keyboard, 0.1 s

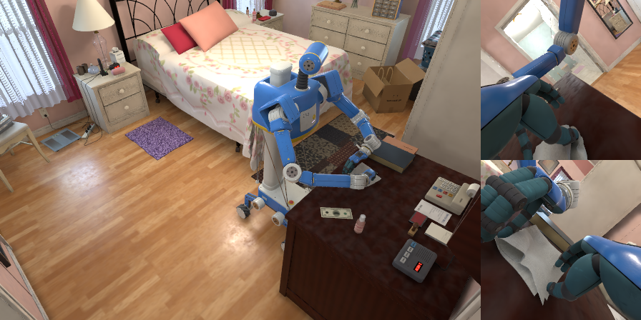R 684 1267 1259, 33 90 28, 67 -43 60, 33, tips 15 24 124, 21 71 125, 4 72 125. L 587 1260 1330, -32 90 -29, 67 43 60, 55, tips 15 -12 124, 21 -82 126, 4 -82 125. Base. Camera 2121, -1 66 76, 100 2 0

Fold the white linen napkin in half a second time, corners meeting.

R> z8 L> z4
